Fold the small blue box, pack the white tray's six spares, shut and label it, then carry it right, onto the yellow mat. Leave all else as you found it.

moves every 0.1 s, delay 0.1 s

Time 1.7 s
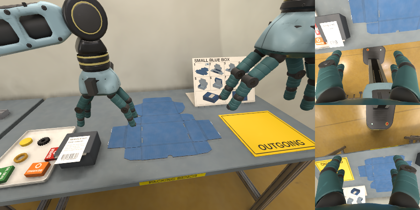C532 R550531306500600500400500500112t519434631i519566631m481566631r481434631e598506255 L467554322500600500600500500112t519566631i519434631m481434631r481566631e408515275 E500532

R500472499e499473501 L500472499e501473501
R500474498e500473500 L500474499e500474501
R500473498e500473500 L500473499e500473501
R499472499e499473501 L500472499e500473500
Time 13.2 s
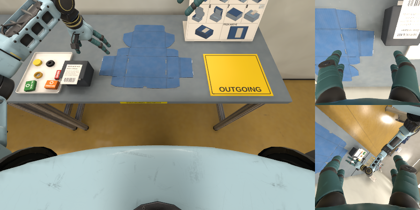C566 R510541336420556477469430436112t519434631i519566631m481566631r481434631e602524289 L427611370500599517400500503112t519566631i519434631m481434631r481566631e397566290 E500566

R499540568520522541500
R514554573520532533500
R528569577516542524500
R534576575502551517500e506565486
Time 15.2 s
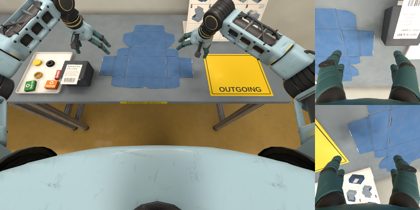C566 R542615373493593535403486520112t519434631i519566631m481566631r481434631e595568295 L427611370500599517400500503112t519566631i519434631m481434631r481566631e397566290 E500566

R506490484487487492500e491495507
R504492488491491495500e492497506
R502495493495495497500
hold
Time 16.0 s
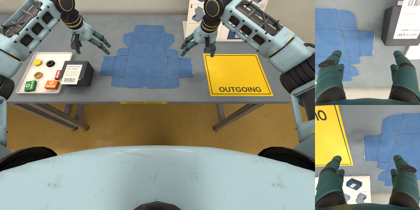C566 R545612367500598518400500503112t519434631i519566631m481566631r481434631e593566298 L427612370500599517400500503112t519566631i519434631m481434631r481566631e397566290 E500566

hold
hold
hold
R501499498
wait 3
R500505500t500506500i500494500m500494500r500506500 L500505500t500494500i500506500m500506500r500494500
R501511501t500512500i500488500m500488500r500512500 L500511502t500488500i500512500m500512500r500488500
R501515503t500512500i500488500m500488500r500512500 L500515503500501500500t500488500i500512500m500512500r500488500
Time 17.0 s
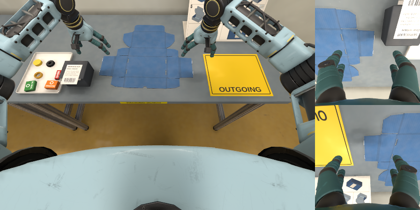C566 R545612367500598518400500503109t519438631i519563631m481563631r481437631e593566297 L427612370500599517400500503109t519562631i519437631m481437631r481563631e397566290 E500566

R500515503500500500500t500511500i500489500m500489500r500511500 L501515504t500489500i500511500m500511500r500489500
R500514503t500511500i500489500m500489500r500511500 L501513503t500489500i500511500m500511500r500489500
R500513502t500511500i500489500m500489500r500511500 L501512502501500500500t500489500i500511500m500511500r500489500
R500511502500500500500t500511500i500489500m500489500r500511500 L500511502t500489500i500511500m500511500r500489500
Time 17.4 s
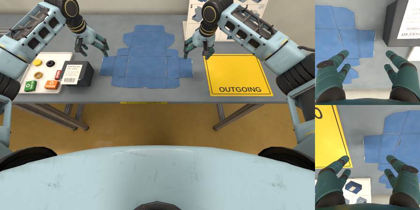C566 R545618368501599517400500503079t519453631i519548632m481548632r481452632e592568297 L427618372501599517400500504079t519547631i519452631m481452631r481548631e399568291 E500566

R501510502t500509500i500489500m500489500r500511500 L500511502t500491500i500511500m500511500r500489500
R501509502t500504500i500496500m500496500r500504500 L500509502t500496500i500504500m500504500r500496500
R501508501t500503500i500496500m500496500r500504500 L501508501t500497500i500504500m500504500r500496500
R500507501t500504499i500495499m500495499r500505499 L501507501t500496499i500505499m500505499r500495499
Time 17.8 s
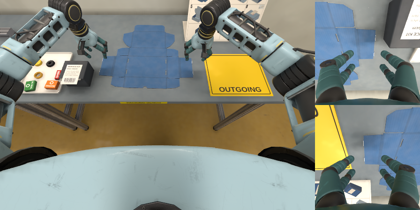C566 R545621369501599517400500503060t519463631i519539632m481539632r481461632e590569298 L427621373501598517400500503060t519537631i519461632m481461632r481539632e400569291 E500566

R500506500t500513498i500481497m500481497r500520497 L501506500t500487498i500520497m500520497r500480497
R500505500t500505499i500493499m500493499r500507499 L501504500t500495499i500507499m500507499r500493499
R500504500t500496500i500503500m500503500r500496500 L500503500t500504500i500496500m500496500r500504500
Rr500491501 L500502500t500507501i500491501m500491501r500509501
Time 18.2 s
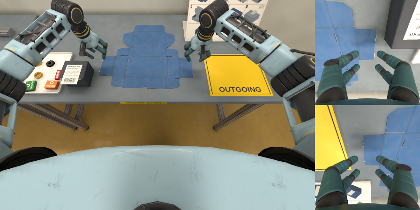C566 R545624370501599517400500503040t519471630i519528630m481528630r481473630e590570298 L428623373501598518400500503040t519529630i519473630m481473630r481527630e401570291 E500566

Rt500495501 Lt500505501
R501500499
hold
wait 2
R498502519506500500500t500512500i500489500m500489500r500511500 L502502519506500500500t500495500i500505500m500505500r500495500
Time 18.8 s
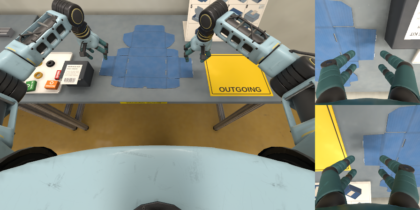C566 R545624370501599517400500503054t519464631i519535631m481535631r481465631e589570298 L427624374501598518400500503055t519536631i519465631m481465631r481535631e401570292 E500566

R496504539512500499500t500509498i500487498m500487498r500513498 L504504539513500500500
R495510554518500499500t500503500i500497500m500497500r500504500 L505510553518500499500t500495500i500505500m500505500r500495500
R495516558522500499500t500502500i500498500m500498500r500502500 L505515557523500499500t500499500i500502500m500502500r500498500
R495525554527500499500t500515497i500481495m500481495r500520494 L505524553527500500500t500490498i500515497m500515497r500485497
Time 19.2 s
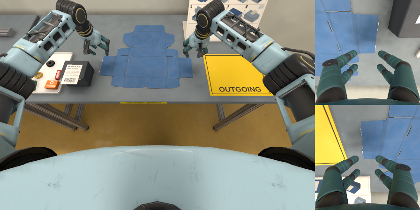C566 R544626381501596527400500503037t519473630i519526630m481526630r481474630e584570300 L428626384501596528400500503046t519531631i519469631m481469631r481531631e406571295 E500566

R495533546531500499500t500504500i500497501m500497501r500503500 L505532546531500500500t500499500i500502500m500502500r500498500
R497540531530499499500t500510498i500485496m500485496r500516496 L503539531530500500500t500489497i500516496m500516496r500484496
R497541516526499499500t500495501i500507502m500507502r500492502 L502541516525500499500t500502501i500495501m500495501r500504501
R498535504517499500500t500495501 L502535504517500499500t500503501
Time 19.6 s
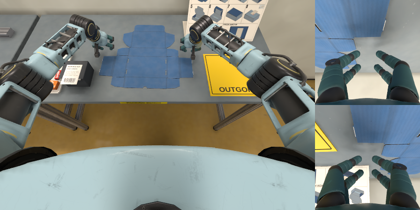C566 R543636398502584555400500504020t519481630i519517629m481517629r481483629e577576300 L429636401502583555400500503031t519525630i519477630m481477630r481523630e413576296 E500566

R499525495 L502525496i500492502m500492502
R503514481504499500500e516508491 L505514483
R508507467r500498501 L509506469r500502500e475508481
R512506456i500503501 L512506459i500498500
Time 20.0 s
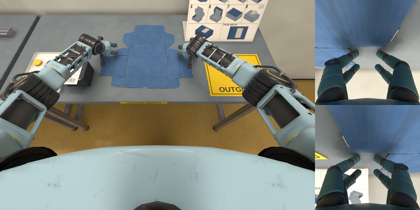C566 R542644398502575567400500503030t518476631i519522630m481523631r481477630e578581298 L430644402502574567400500503038t518528631i519473631m481473631r481527631e413582293 E500566

R513507452499499500500 L514506455
R514507451 L514506454499500501500
R513507451t501499501 L514506454499499500500t501500500i500497501
R513506451498499499500i500500501 L514506455i500496501
